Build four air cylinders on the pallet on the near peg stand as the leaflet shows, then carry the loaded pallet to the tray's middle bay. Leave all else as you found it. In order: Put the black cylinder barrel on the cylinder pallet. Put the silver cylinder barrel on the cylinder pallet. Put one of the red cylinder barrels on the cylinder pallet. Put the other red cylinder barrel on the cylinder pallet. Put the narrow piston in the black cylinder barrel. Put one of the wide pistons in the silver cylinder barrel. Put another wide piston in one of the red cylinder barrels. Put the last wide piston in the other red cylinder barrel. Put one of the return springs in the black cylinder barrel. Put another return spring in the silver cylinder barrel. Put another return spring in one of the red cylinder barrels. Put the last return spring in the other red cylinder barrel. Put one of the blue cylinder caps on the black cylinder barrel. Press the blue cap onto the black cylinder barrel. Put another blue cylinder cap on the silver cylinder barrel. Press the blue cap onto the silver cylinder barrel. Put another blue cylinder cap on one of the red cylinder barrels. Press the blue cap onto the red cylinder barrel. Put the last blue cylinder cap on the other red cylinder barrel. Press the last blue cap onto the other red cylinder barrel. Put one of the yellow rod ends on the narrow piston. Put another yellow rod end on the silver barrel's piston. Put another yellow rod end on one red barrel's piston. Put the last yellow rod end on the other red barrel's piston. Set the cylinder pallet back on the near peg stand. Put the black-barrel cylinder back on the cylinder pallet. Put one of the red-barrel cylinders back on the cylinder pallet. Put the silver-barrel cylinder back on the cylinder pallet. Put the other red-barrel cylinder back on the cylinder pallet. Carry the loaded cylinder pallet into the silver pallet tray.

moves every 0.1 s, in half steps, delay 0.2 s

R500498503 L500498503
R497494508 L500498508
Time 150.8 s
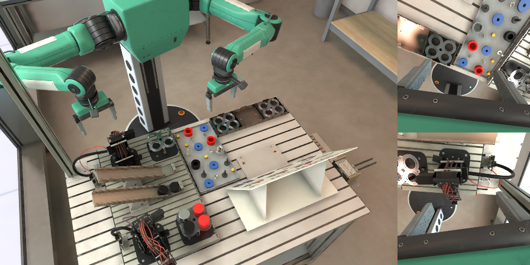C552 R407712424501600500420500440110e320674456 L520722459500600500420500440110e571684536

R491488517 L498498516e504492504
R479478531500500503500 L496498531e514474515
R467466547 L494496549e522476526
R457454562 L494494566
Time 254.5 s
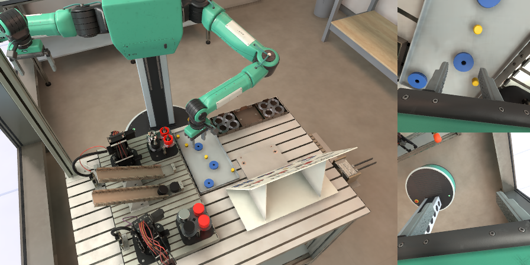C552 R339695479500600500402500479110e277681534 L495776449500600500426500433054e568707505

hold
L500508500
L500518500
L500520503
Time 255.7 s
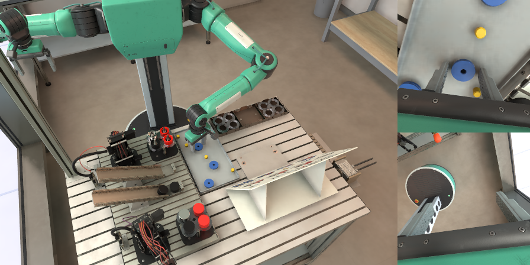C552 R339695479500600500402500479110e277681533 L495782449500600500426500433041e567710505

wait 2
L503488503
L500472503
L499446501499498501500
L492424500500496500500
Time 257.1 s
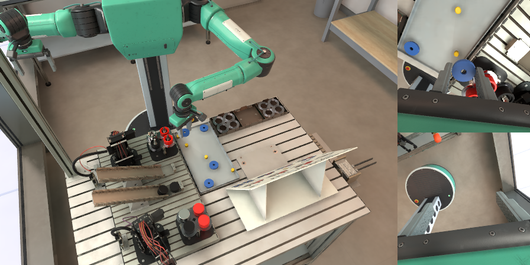C552 R339695479500600500402500479110e277681533 L477748443500600500434500424040e554695490

L407490477499486501500
L421504481499488501500
L449514487499490501500
L473514495499492501500
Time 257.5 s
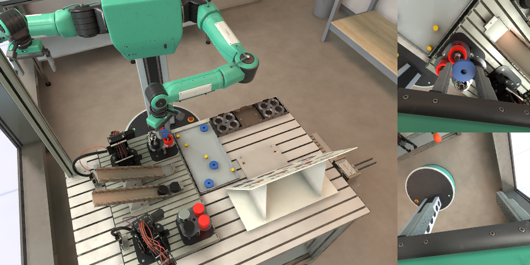C552 R339695479500600500402500479110e277681533 L456744437500600500443500418040e537694480

L492508500
hold
hold
hold
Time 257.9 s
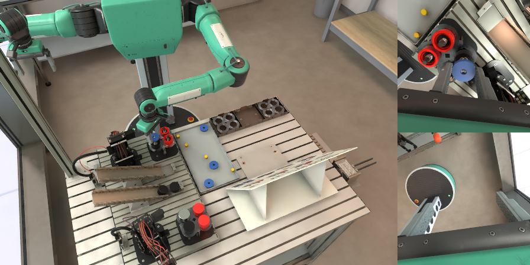C552 R339695479500600500402500479110e277681533 L450747436500600500447500415040e533696479

L501502501
L501504501
L503508503
L503512503
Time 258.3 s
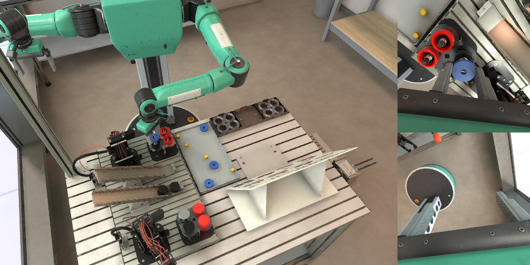C552 R339695479500600500402500479110e277681533 L450747436500600500447500415040e533696479

L503518503
L501520501
L501518501
L501514501
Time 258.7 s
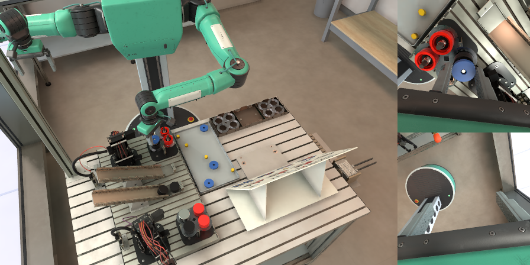C552 R339695479500600500402500479110e277681533 L451751436500600500447500415040e533698479

hold
hold
hold
L501498504500500500510
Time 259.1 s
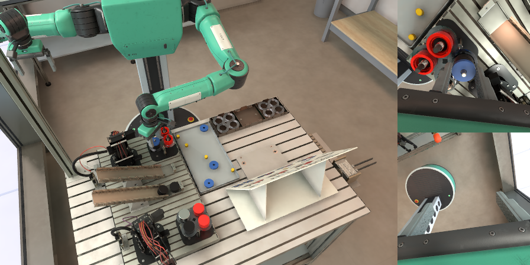C552 R339695479500600500402500479110e277681533 L451753436500600500447500415040e533699480

L503498503500500500506
hold
L501498501
L500494503
L500486503
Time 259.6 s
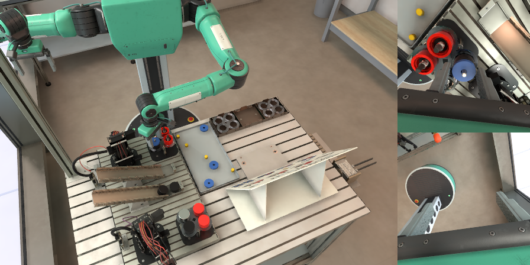C552 R339695479500600500402500479110e277681533 L451753436500600500447500415046e533699480

L501484501
L501488501
hold
hold
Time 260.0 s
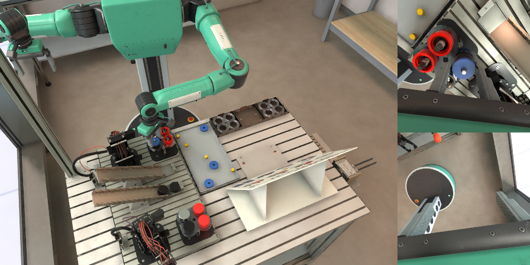C552 R339695479500600500402500479110e277681533 L450751436500600500447500415046e533698479

L501498504500500500475
hold
hold
hold
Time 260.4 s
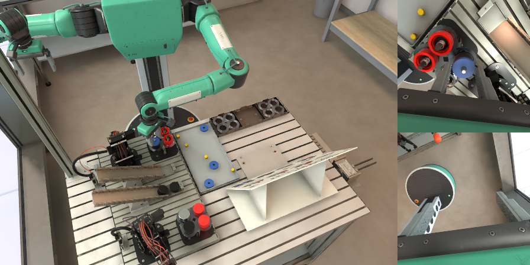C552 R339695479500600500402500479110e277681533 L450751436500600500447500415022e533698479

L501500501
L501508501
L501516501
L503518503
L503524503
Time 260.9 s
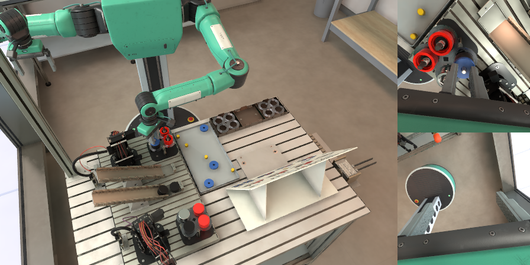C552 R339695479500600500402500479110e277681533 L450752436500600500447500415021e533698479

hold
hold
L503510503
L503496503
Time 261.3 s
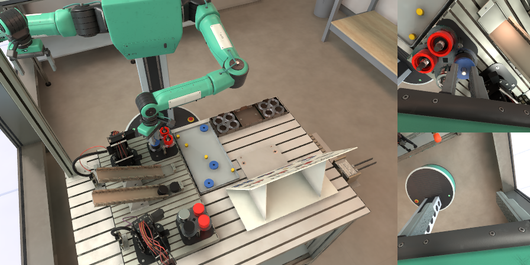C552 R339695479500600500402500479110e277681533 L450752436500600499447499415021e533698479

L503484503
L506474503
L520470501
L543474496500500500505
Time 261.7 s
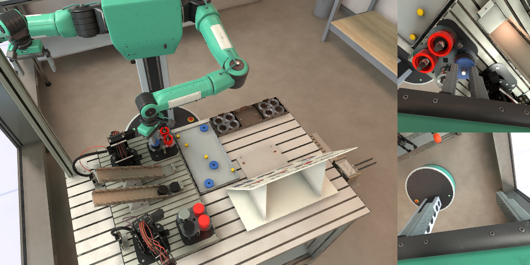C552 R339695479500600500402500479110e277681533 L451751435500600500447500415021e534697479

L570488486
L588504483500500500508
L598518482
L600528483500500500507
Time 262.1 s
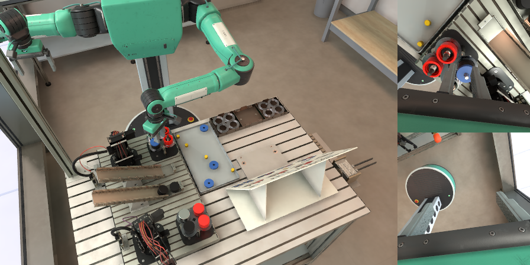C552 R339695479500600500402500479110e277681533 L461747433500600500447500415034e543695483

L600536483
L597540483500500500507
L597544483
L594548483500500500505
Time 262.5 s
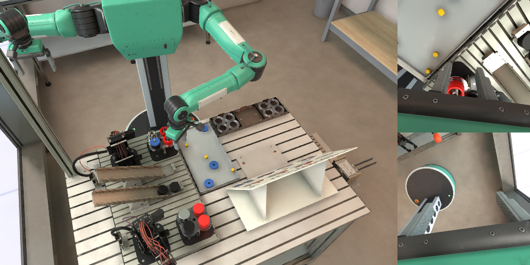C552 R339695479500600500402500479110e277681533 L480753430500600500447500415041e553697489

L590554484
L584558484
L570560489
L554558493
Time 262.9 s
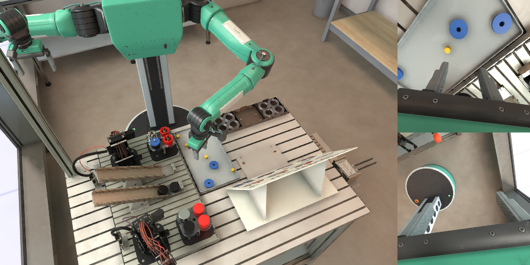C552 R339695479500600500402500479110e277681534 L502765425500600501447500415053e562701498

L533544497
L514530500
L503512500
L501502501
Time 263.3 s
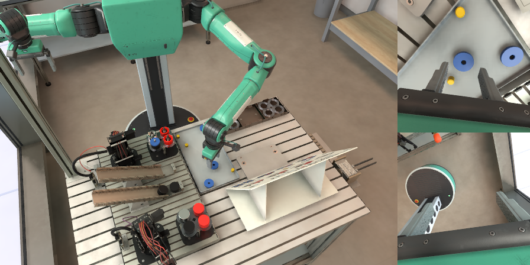C552 R339695479500600500402500479110e277681534 L512776424500600501447500415053e564705500

L501498501
hold
L503500503
L501508504
L500518503
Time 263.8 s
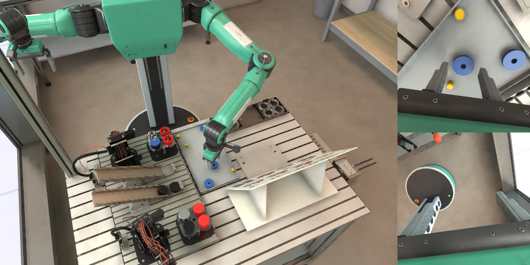C552 R339695479500600500402500479110e277681534 L512777424500600500447500415053e564706500

L501520501
L501516501
L501510501
hold
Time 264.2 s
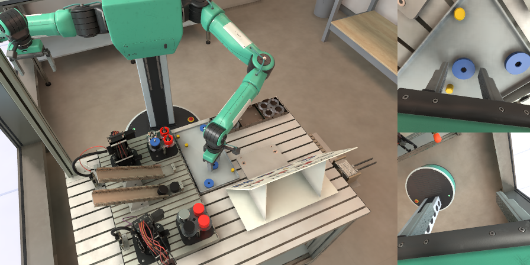C552 R339695479500600500402500479110e277681534 L512781424500600500447500415053e563707500

hold
L501498504500500500475
hold
hold
hold
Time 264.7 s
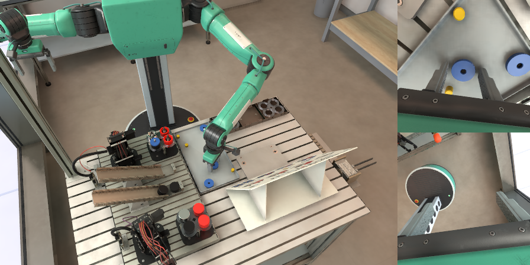C552 R339695479500600500402500479110e277681534 L512782424500600500447500415043e563708500

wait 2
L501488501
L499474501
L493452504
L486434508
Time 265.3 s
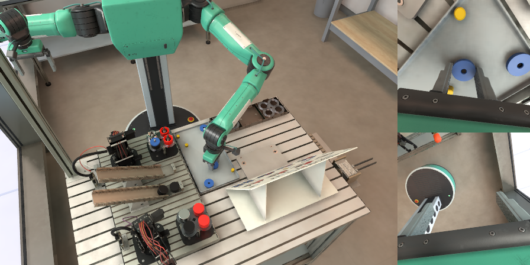C552 R339695479500600500402500479110e277681534 L512781424500600500447500415039e563707500

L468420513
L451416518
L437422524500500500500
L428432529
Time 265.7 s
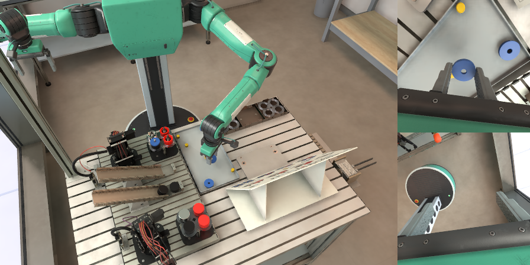C552 R339695479500600500402500479110e277681534 L507766425500600500447500415040e564700498

L420442532
L416450533
L411460534
L410466536
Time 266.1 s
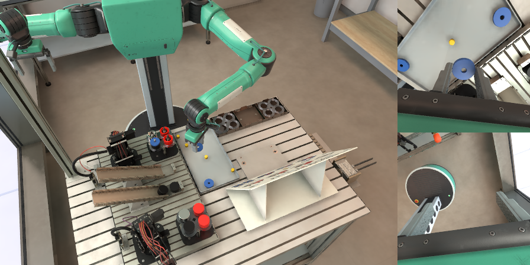C552 R339695479500600500402500479110e277681534 L491752431500600500447500415039e559696493

L408474537
L406480537
L404486538
L407490535
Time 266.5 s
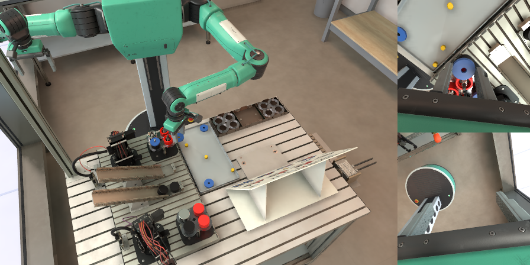C552 R339695479500600500402500479110e277681533 L471746438500600500447500415039e549695486

L416498533
L430504528
L453510520
L476512512
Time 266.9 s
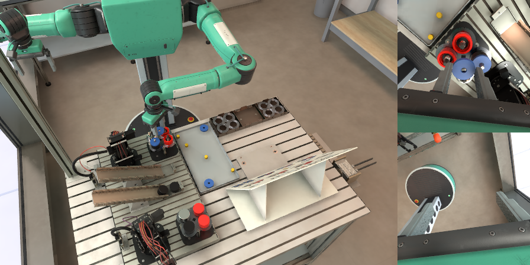C552 R339695479500600500402500479110e277681533 L451745445501600500447500415039e536695480

L493506507
L500500503
hold
hold
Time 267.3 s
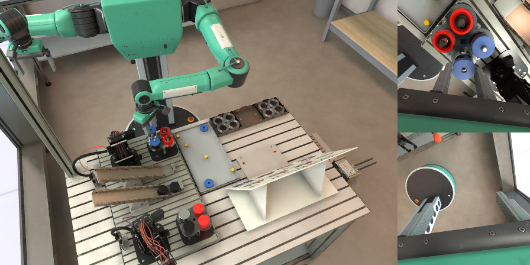C552 R339695479500600500402500479110e277681533 L446747447500600500447500415039e534696479

hold
L500502503
L500504503
L503506503
L503508503
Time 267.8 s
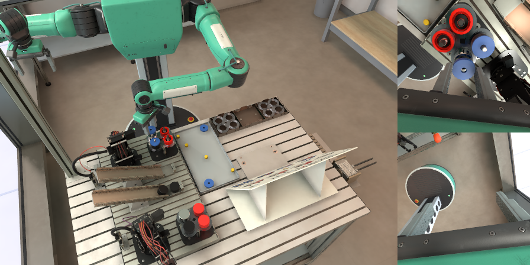C552 R339695479500600500402500479110e277681533 L446747447500600500447500415039e533697479

L503510503
L501510501
L501510501
L501510501
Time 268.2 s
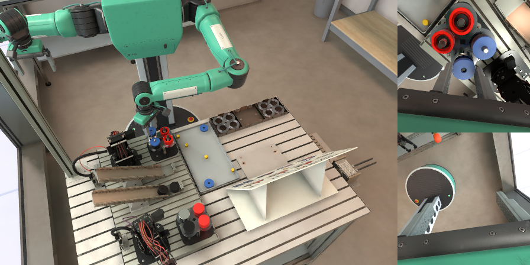C552 R339695479500600500402500479110e277681533 L446750447500600500447500415039e533698479

L501508501
L503506503
L501504504
hold
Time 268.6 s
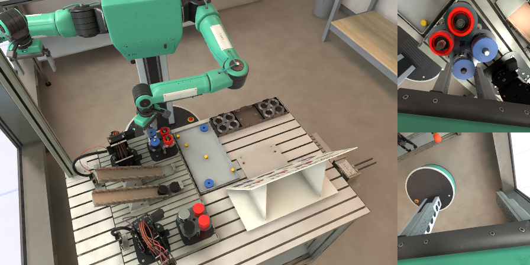C552 R339695479500600500402500479110e277681533 L446752447500600500447500415039e533699480

hold
L501498501499500501510
L501498501500500500507
hold
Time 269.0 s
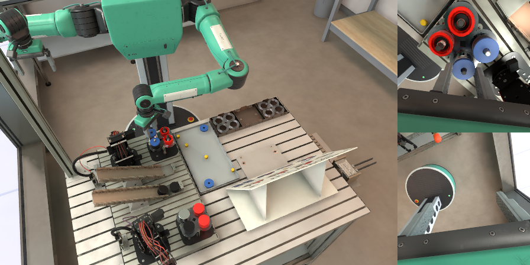C552 R339695479500600500402500479110e277681533 L446752447500600500447500415039e534699480

L501496501
L501492501
L503490503
L503492503
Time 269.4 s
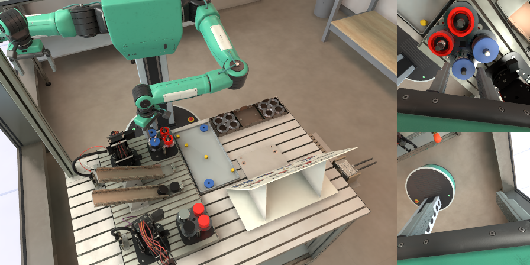C552 R339695479500600500402500479110e277681533 L446752447500600500447500415046e533699479

hold
L501498501499500501475
L500498503
hold
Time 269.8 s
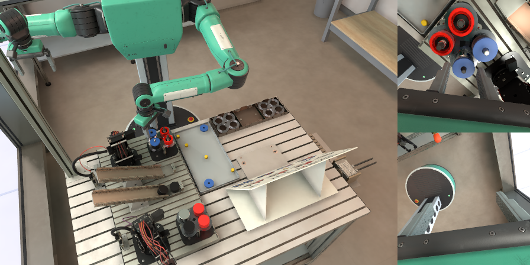C552 R339695479500600500402500479110e277681533 L446751447500600500447500415045e534699480

hold
hold
L503504503
L503514503
L501522501
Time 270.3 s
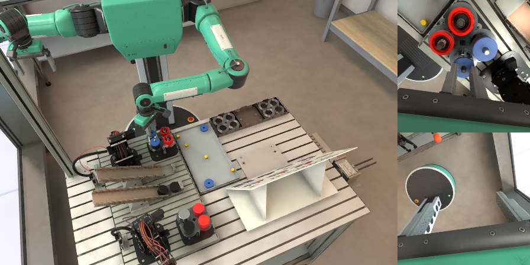C552 R339695479500600500402500479110e277681533 L446751447500600500447500415021e534699480

L501526501
L501530501
hold
hold
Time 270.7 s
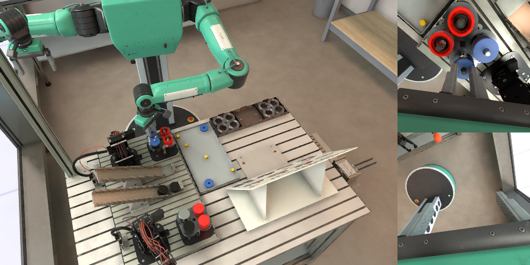C552 R339695480500600500402500479110e277681533 L446752447500600499447499415021e533699480

hold
L503526503
L501512501
L501498501
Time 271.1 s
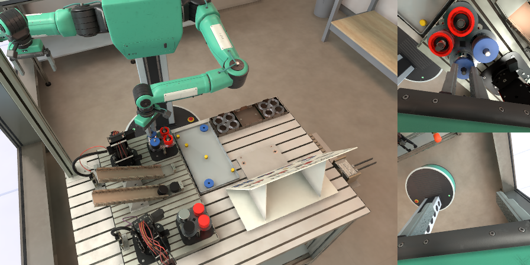C552 R339695479500600500402500479110e277681533 L446752447500600499447499415021e533699480

L506486500500502500500
L511476495500504500500
L530468482500510500500
L551468466500514500506
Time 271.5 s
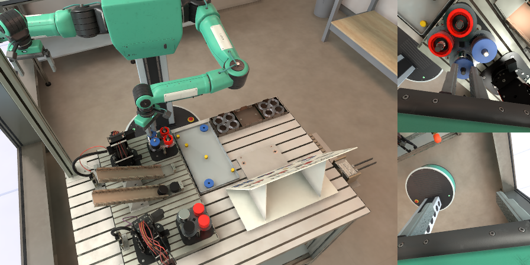C552 R339695479500600500402500479110e277681533 L447750446500600500446500416021e534698480

L571478450499516501500
L581490440499518501507
L587500437500518500500
L585506439500516500506
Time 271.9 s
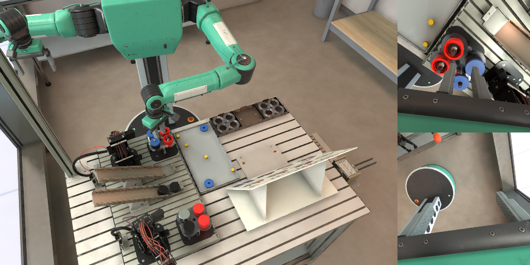C552 R339695479500600500402500479110e277681533 L461746436500600500436499423034e542694482

L584514440500516500500
L582520439499516499506
L582526439499516499500
L581532440500516500507
